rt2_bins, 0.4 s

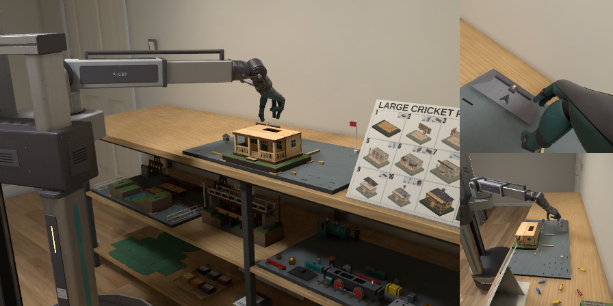R 623 -526 121, 3 13 -99, 92 -39 -2, 61, tips 15 11 122, 24 86 123, 6 87 123, -8 31 78, -18 32 70. Base. Camera -1271 -1240 550, 87 41 -27, 41 -91 -5

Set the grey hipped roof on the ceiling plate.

0 187 159 114 109 133 128 146 128 133 128 128 122 128 129 120 128 128 128 128 128 128 128 128 128 128
